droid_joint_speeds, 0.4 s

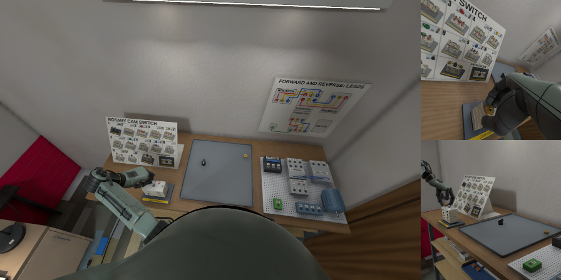R joints -68 22 76 -37 -105 96, 392 431 112, 0 0 -100, 80 -60 0, 30, tips 20 32 148, 30 81 150, 8 81 150, -13 48 78. Torso joints 843. Base. Camera 103 16 952, 60 13 -79, 21 -98 0

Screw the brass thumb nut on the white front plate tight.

[0.00, -0.15, 0.22, -0.02, 0.21, -0.42, 0.74, -0.002, -0.001, 0.001, 0.000, -0.003, 0.000, 0.000, 0.000, 0.000, 0.000, 0.000, 0.003, 0.000, 0.000, 0.000, 0.000]
